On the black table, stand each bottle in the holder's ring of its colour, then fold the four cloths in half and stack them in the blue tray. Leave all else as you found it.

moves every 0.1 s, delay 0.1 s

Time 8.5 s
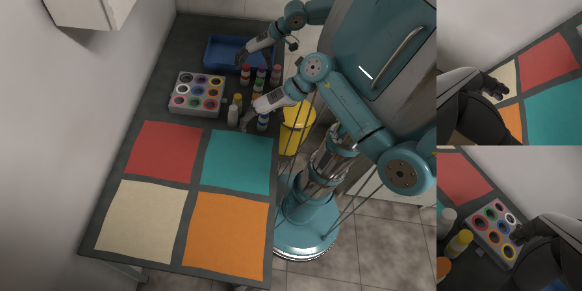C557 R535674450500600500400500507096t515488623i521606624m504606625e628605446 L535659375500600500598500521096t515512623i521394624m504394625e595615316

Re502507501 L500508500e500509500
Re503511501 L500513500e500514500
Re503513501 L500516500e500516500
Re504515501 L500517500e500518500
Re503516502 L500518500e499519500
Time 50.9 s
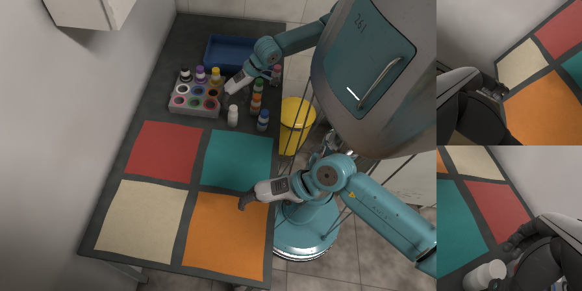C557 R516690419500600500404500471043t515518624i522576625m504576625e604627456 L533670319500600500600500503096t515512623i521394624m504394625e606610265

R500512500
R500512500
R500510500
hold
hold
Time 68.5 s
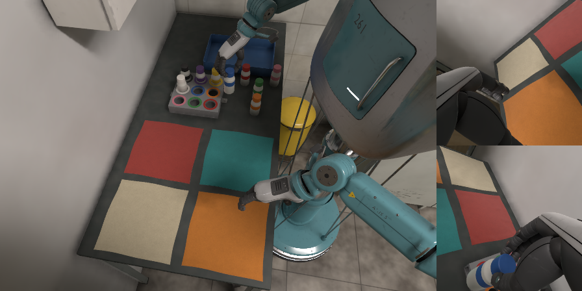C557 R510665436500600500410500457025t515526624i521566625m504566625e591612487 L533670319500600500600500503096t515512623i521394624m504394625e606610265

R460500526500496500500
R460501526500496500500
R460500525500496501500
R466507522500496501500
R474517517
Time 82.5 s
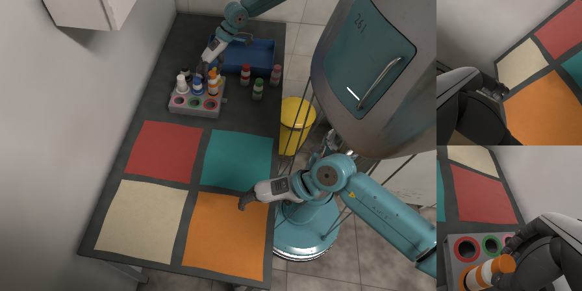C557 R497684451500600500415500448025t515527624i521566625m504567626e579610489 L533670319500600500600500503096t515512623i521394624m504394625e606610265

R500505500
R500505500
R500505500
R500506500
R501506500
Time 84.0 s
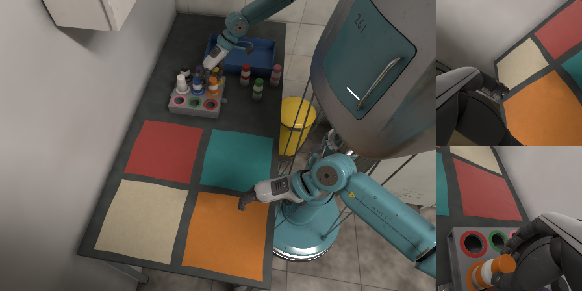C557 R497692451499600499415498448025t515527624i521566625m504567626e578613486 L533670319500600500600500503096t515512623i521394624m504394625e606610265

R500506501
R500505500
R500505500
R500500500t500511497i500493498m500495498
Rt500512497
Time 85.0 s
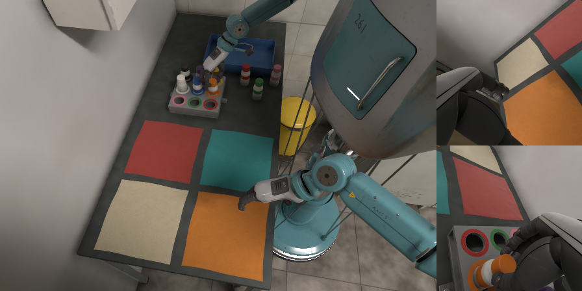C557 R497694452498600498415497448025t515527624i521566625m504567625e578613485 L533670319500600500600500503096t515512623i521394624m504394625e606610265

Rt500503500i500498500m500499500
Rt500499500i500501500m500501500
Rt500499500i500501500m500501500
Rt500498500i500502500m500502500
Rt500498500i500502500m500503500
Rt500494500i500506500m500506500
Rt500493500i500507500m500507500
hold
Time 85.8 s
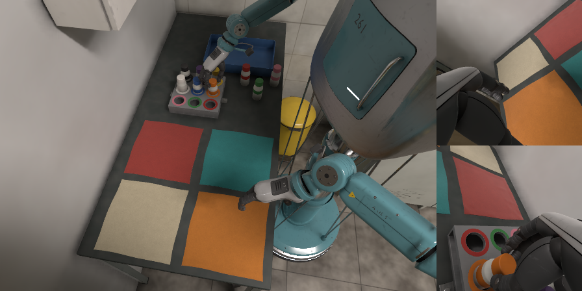C557 R497694452498600498415497448033t515523624i522570625m503571626e578613485 L533670319500600500600500503096t515512623i521394624m504394625e606610265

hold
Rm501501500
Ri499501500
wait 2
R501495500
R501490500
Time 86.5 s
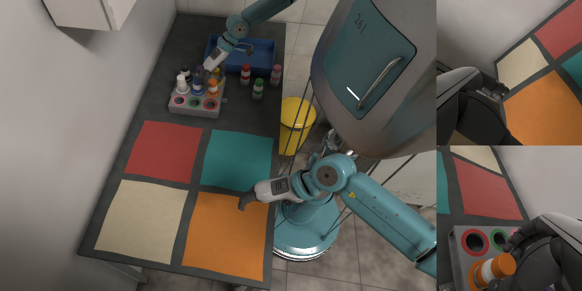C557 R497694452498600498415497448044t515517624i521576625m504577626e578613485 L533670319500600500600500503096t515512623i521394624m504394625e606610265

R500483500
R502478501
R513477504500502499500
R525480508500505499500
R537488512500507500500
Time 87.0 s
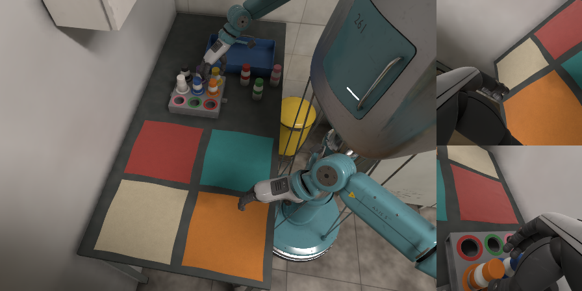C557 R499685452498600498414498448044t515517624i521576625m504577626e582609490 L533670319500600500600500503096t515512623i521394624m504394625e606610265

R544495515500507500500
R547499515500507499500
R547500515501507499500
R547500515501507499500e548488494
R547500516501507499500
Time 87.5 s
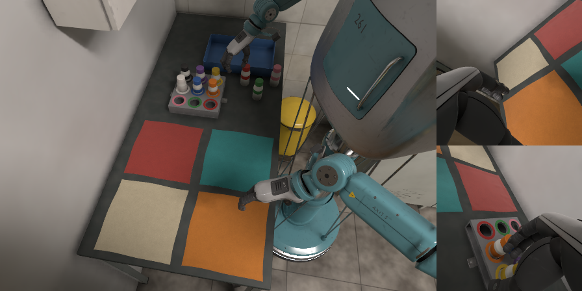C557 R521681459499600499409498460044t515517624i521576625m504577626e604602493 L533670319500600500600500503096t515512623i521394624m504394625e606610265

R547500516500507499500
R547500516500508499500
R547500515500508499500
R546500515501507500500
R543502515501506500500e538488474
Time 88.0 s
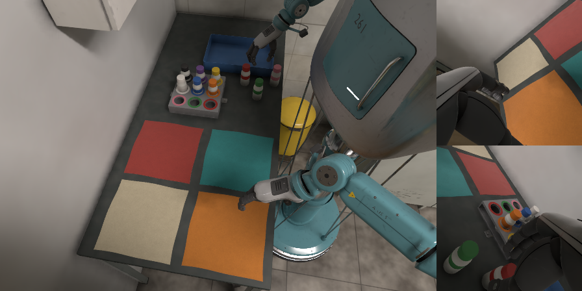C557 R546681468500600499404500473044t515517624i521576625m504577626e626592489 L533670319500600500600500503096t515512623i521394624m504394625e606610265

R538505513501506499500e540502458
R527512508e523508469
R515519504e504507490
R505519502
R500514501
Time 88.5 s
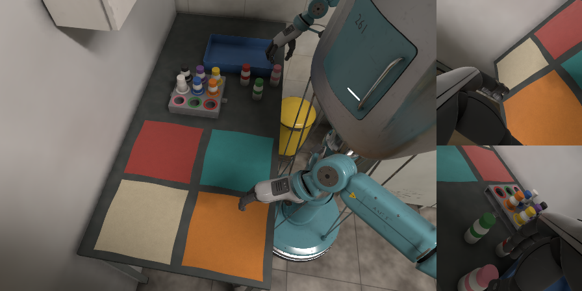C557 R563686473500600500402500480044t515517624i521576625m504577626e639590478 L533670318500600500600500503096t515512623i521394624m504394625e606610265

R500507500
hold
hold
hold
R499504500
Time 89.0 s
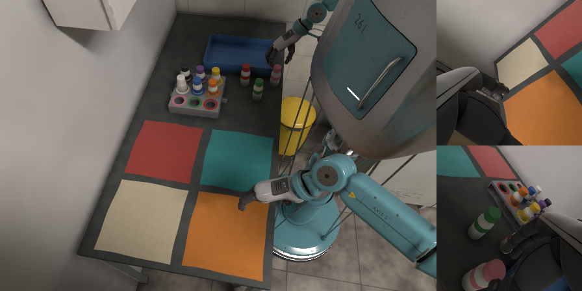C557 R563689473501600500402501480044t515517624i521576625m504577626e638592478 L533670318500600500600500503096t515512623i521394624m504394625e606610265

R499508500
R499511500499500501500
R499513500
R500512500
R500509500
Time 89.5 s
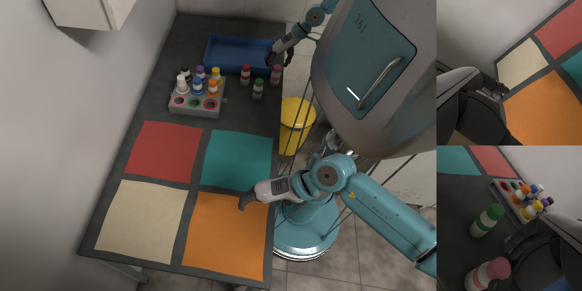C557 R563694473500600500402500480044t515517624i521576625m504577626e635593481 L533670319500600500600500503096t515512623i521394624m504394625e606610265

R500505500
hold
hold
hold
Rt500506500i500495500m500494500
Rt500512500i500489500m500488500
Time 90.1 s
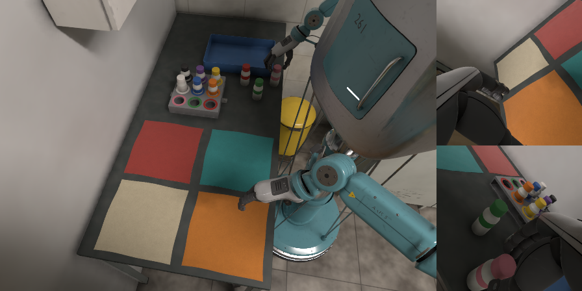C557 R563696473500600500402500480044t515517624i521576625m504576626e633594482 L533670319500600500600500503096t515512623i521394624m504394625e606610265

Rt500512500i500488500m500487500
Rt500502500i500498500m500499500
Rt501504499i500498499m500499499
Rt501511497i500495498m500498498
Rt501515496i500491498m500495498
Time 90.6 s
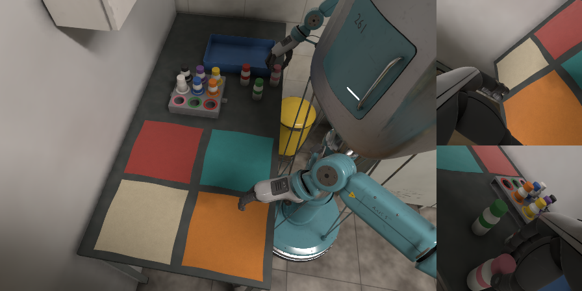C557 R563696473500600500402500480027t515526624i521568625m504568626e633594482 L533670319500600500600500503096t515512623i521394624m504394625e606610265

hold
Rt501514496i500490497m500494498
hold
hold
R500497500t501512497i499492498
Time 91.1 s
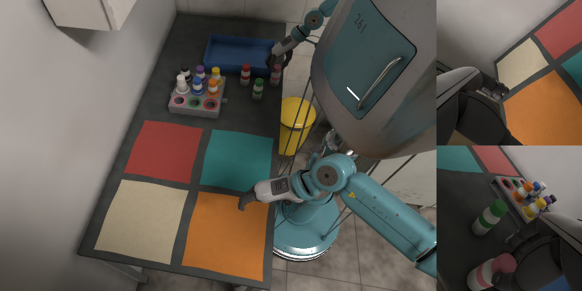C557 R563696473500600500402500480024t515527624i522566625m504567625e633594482 L533670319500600500600500503096t515512623i521394624m504394625e606610265

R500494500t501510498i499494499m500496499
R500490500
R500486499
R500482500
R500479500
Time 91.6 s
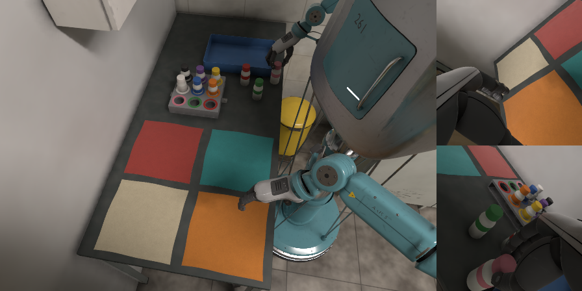C557 R563691473500600500402500480025t515527624i521566625m504567625e636593480 L533670319500600500600500503096t515512623i521394624m504394625e606610265

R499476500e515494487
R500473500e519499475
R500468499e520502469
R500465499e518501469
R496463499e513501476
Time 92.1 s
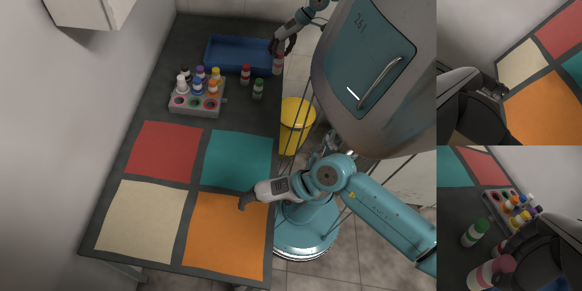C557 R562677473500600500402500480025t515527624i521566625m504567625e644590471 L533670319500600500600500503096t515512623i521394624m504394625e606610265

R489464497t500512497i500493498m501494498e506503485
R476476492t501514496i499492498e493516494
R464489488i499491498e481529500
R457497487e472536504
R455499486e467537504
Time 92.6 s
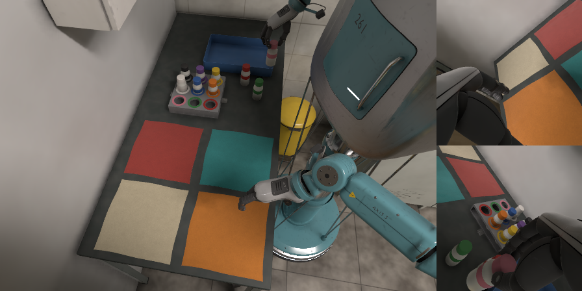C557 R551664470500600500402500480024t515527624i521566625m504567625e644597464 L533670319500600500600500503096t515512623i521394624m504394625e606610265

R455500486e464535503
R456500486t500509498i500494499m500495499
R457500485
R457500485t500511497i500493498m500495498
R456500486t500510498i499494498
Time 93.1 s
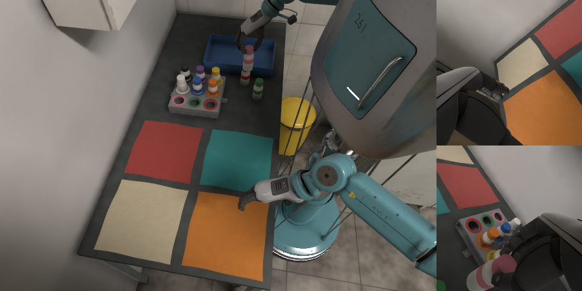C557 R528664462500600500402500480024t515527624i521566626m504567626e625614466 L533670319500600500600500503096t515512623i521394624m504394625e606610265

R456499486t500511497i499493498
R456499485t501513496m501495498
R456500485t501515496i500492497m501494498
R456500486e454513492
R457499486e455511490
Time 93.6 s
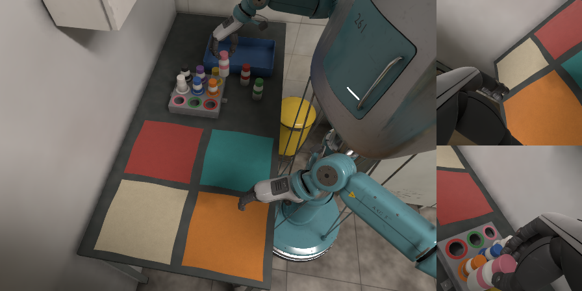C557 R505664455500600500402500480024t515527624i521566625m504567625e601624466 L533670319500600500600500503096t515512623i521394624m504394625e606610265

R457499485i499492498e456507490
R457500485e456504490
R456500486e456501489
R457500486e457498488
R457499486e458496487
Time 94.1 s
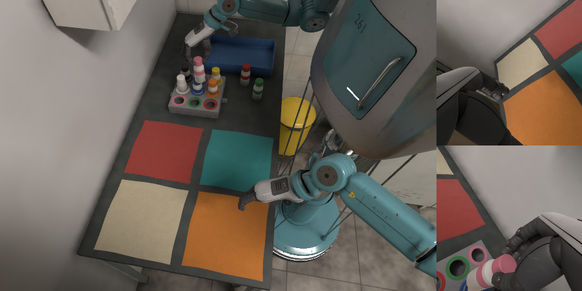C557 R482664447500600500402500480024t515527624i521566625m504567625e578628460 L533670319500600500600500503096t515512623i521394624m504394625e606610265

R459500486
R465507488
R472514491
R483522494
R492526497
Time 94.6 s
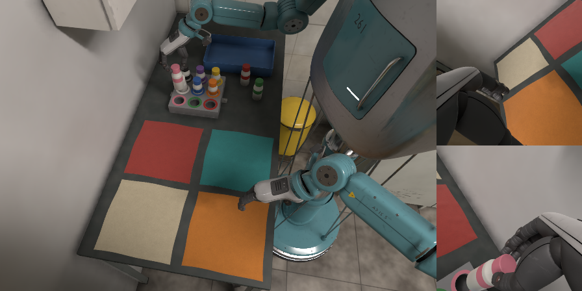C557 R464668441500600500402500480024t515527624i521566625m504567625e559625454 L533670319500600500600500503096t515512623i521394624m504394625e606610265

R499526499501500500500
R500523500
R500519500
R500515500
R500511500
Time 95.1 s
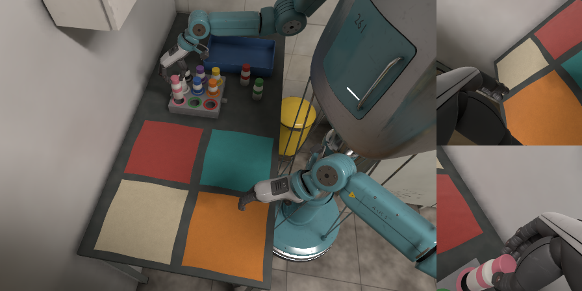C557 R463680441501600500402501480024t515527624i521566625m504567625e557625451 L533670319500600500600500503096t515512623i521394624m504394625e606610265

R501508500
R500504500
R500502500
hold
hold
R500500500
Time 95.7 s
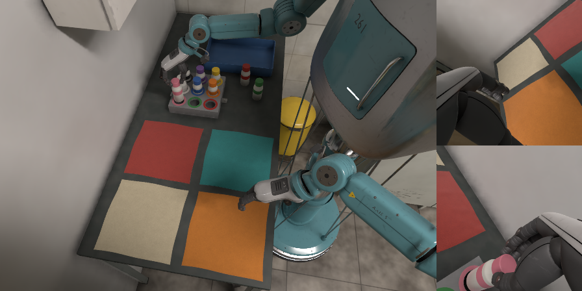C557 R463683441500600500402500480024t515527624i521566625m504567625e556625451 L533670319500600500600500503096t515512623i521394624m504394625e606610265

R499502500
R499503500
R500504500
R500505500
R500506500
R500505500
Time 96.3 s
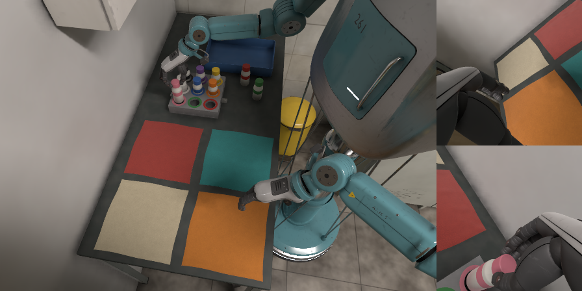C557 R462685441500600500402500480024t515527624i521566625m504567625e556624450 L533670319500600500600500503096t515512623i521394624m504394625e606610265

R501506500
R500505500
R501505500500500501500
R501505500
R501506500500500501500t502515496
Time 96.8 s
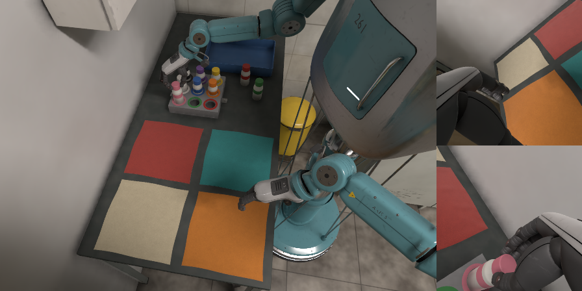C557 R462688441500600500402500480024t515527624i521566625m504567625e556624450 L533670319500600500600500503096t515512623i521394624m504394625e606610265

R500506500
R501505500500500501500
R501505500
R501506500
R500505500500500501500
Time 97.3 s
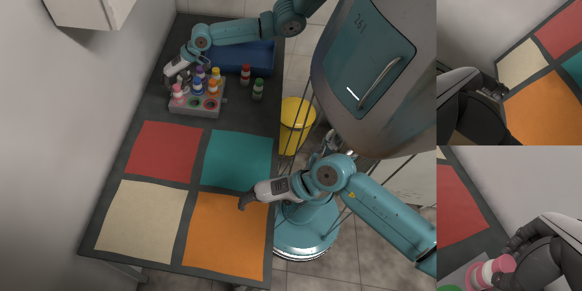C557 R463691441498600500402498480024t515527624i521566625m504567625e556625450 L533670319500600500600500503096t515512623i521394624m504394625e606610265

R500505500
R501506500
R500505500
R500505500
R500505500
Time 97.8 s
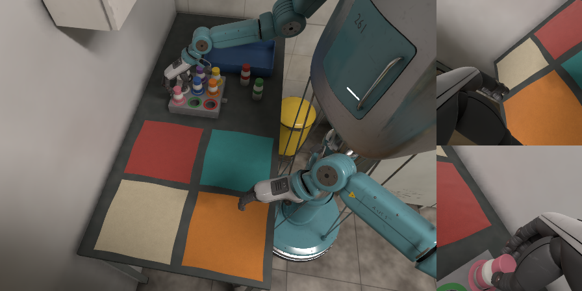C557 R463694441497600500402498480024t515527624i521566625m504567625e556625449 L533670319500600500600500503096t515512623i521394624m504394625e606610265

R501505500
R500500500
hold
R500500500
hold
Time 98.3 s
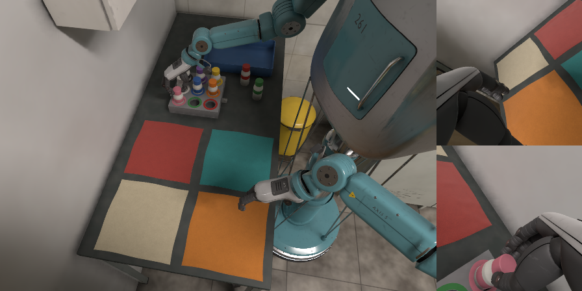C557 R463694440498600500402498480024t515527624i521566625m504567625e555624449 L533670319500600500600500503096t515512623i521394624m504394625e606610265

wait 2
Rt501509498i499495499m500496499
Rt500501500i500499500m500499500
Rt500499500i500501500m500501500
Rt500499500i500501500m500502500
Rt500498500i500502500m500502500
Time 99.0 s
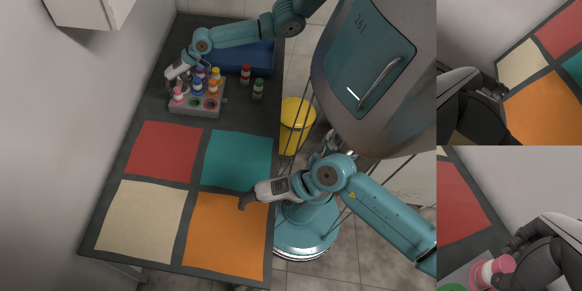C557 R463694440497600500402498480026t515526624i521567625m504568626e555624449 L533670319500600500600500503096t515512623i521394624m504394625e606610265

Rt500498500i500503500m500503500
Rt500493500i500508500m500507500
R500500500t500493500i500508500m500507500
Rt500494500
hold
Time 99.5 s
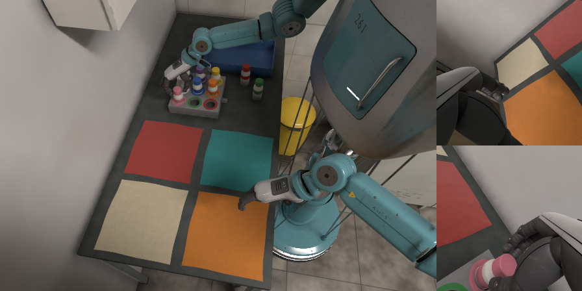C557 R463694440498600500402498480042t515519624i521575625m504576626e556624449 L533670319500600500600500503096t515512623i521394624m504394625e606610265

hold
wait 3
R500496500
R500491500
R501485501
R502481501
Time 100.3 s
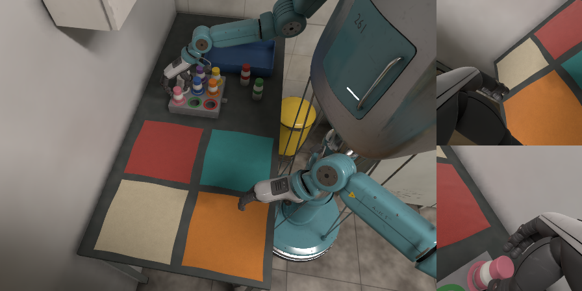C557 R463692440497600500402498480045t515517624i521577625m504577626e556625449 L533670319500600500600500503096t515512623i521394624m504394625e606610265

R508477501500499500500
R517478502
R529485505500498500500
R539494507500497499500
R545499508500497499500
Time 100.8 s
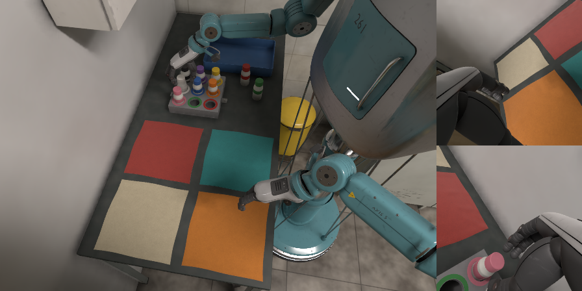C557 R472682442497600501403497478045t515517624i521577625m504577626e566627454 L533670319500600500600500503096t515512623i521394624m504394625e606610265

R547500508500497499500
R548500508500497499500
R547500508500497499500
R547500508500496499500e544494512
R546500508
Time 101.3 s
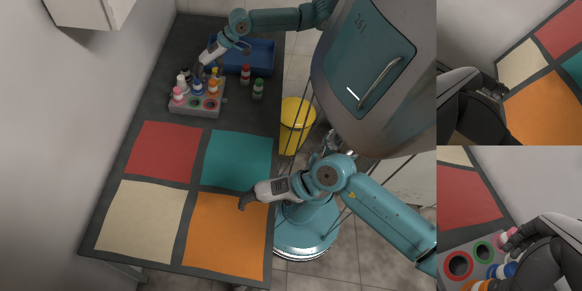C557 R497682446498600501404498472045t515517624i521577625m504577626e589628462 L533670319500600500600500503096t515512623i521394624m504394625e606610265

R547501508499497499500
R547500508499497499500
R547500508500497499500
R546500508500497499500
R546500508500497500500
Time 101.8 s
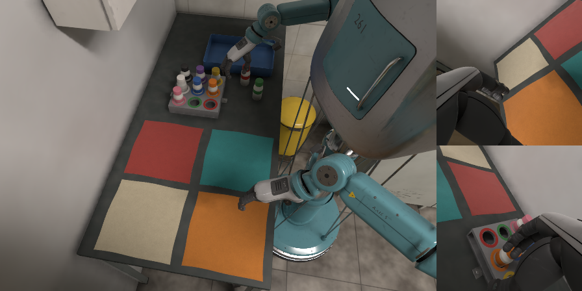C557 R521681450499600500406499467045t515517624i521577625m504577626e612620468 L533670319500600500600500503096t515512623i521394624m504394625e606610265

R544501508500497500500
R539504507500497499500
R532508506e521482503
R520514503
R510518501
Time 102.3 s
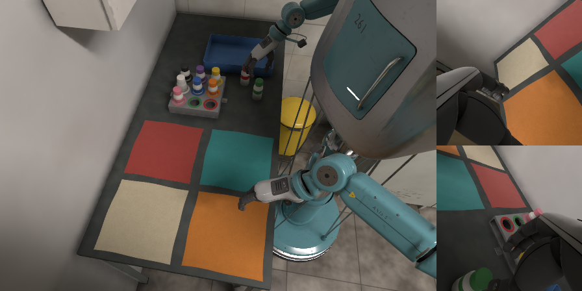C557 R541683454500600500407500463045t515517624i521577625m504577626e628608472 L533670319500600500600500503096t515512623i521394624m504394625e606610265

R503517501
R501512501
R500506500
hold
hold
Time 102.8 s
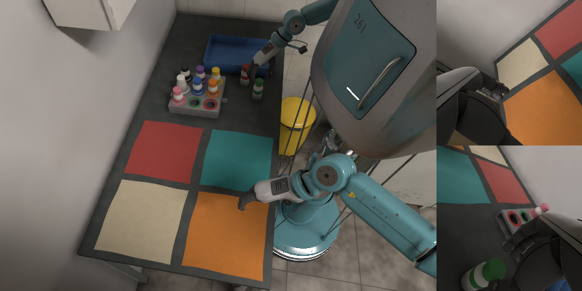C557 R543690454500600500407500463045t515517624i521577625m504577626e628609472 L533670319500600500600500503096t515512623i521394624m504394625e606610265

hold
R500504500
R500507500
R500510500
R499512499
R499512500
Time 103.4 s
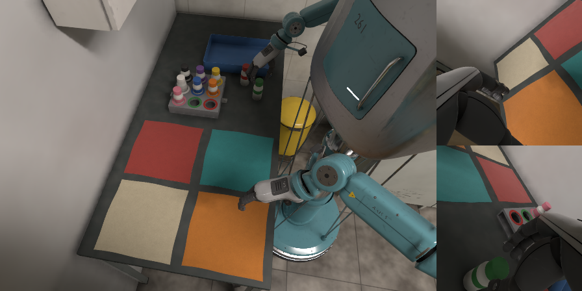C557 R543692454500600500407500463045t515517624i521577625m504577626e627609472 L533670319500600500600500503096t515512623i521394624m504394625e606610265

R500509500
R500505500
hold
hold
hold
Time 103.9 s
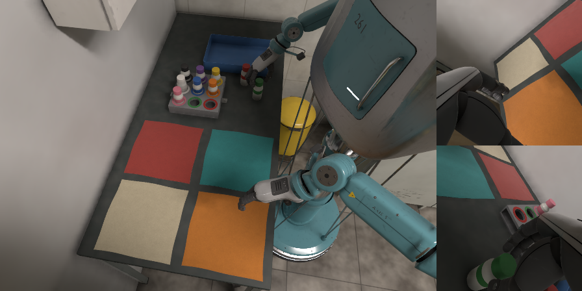C557 R543696454500600500407500463045t515517624i521577625m504577626e625611472 L533670319500600500600500503096t515512623i521394624m504394625e606610265

Rt500506500i500494500m500494500
R501500500499500500500t500512500i500489500m500488500
Rt500512500i500488500m500487500
R500500500t500504500i500495500m500499499
Rt500503499i500498499m500499499
Rt501510497i499496498m500498498
